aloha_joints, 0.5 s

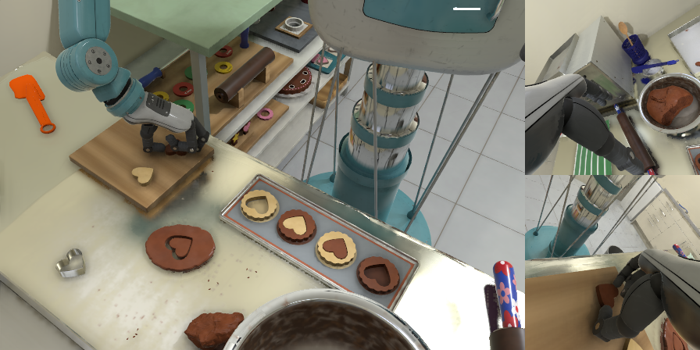R joints 31 70 -67 85 118 -57 -113, 292 -374 16, 0 2 -100, -20 98 2, 21, tips 17 21 107, 17 71 108, 6 44 74. L joints 79 9 -50 101 37 -115 59, 512 38 407, 0 0 -100, -100 0 0, 96, tips 15 12 123, 21 -106 124, 4 -106 125. Torso joints 361. Base. Camera 848 -120 640, -65 -12 -75, -21 98 3
[1.373, 0.164, -0.875, 1.754, 0.642, -2.007, 1.024, 1.00, 0.015, 0.012, 0.123, 0.021, -0.106, 0.124, 0.004, -0.106, 0.125, 0.548, 1.218, -1.170, 1.481, 2.056, -0.998, -1.967, 0.22, 0.017, 0.021, 0.107, 0.017, 0.071, 0.108, 0.006, 0.044, 0.074, 0.361, 0.000, 0.000, 0.000]

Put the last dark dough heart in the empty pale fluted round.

[1.373, 0.164, -0.875, 1.754, 0.642, -2.007, 1.024, 1.00, 0.015, 0.012, 0.123, 0.021, -0.106, 0.124, 0.004, -0.106, 0.125, 0.551, 1.229, -1.168, 1.499, 2.054, -0.999, -1.954, 0.06, 0.017, 0.027, 0.105, 0.018, 0.065, 0.106, 0.006, 0.044, 0.068, 0.361, 0.000, 0.000, 0.000]
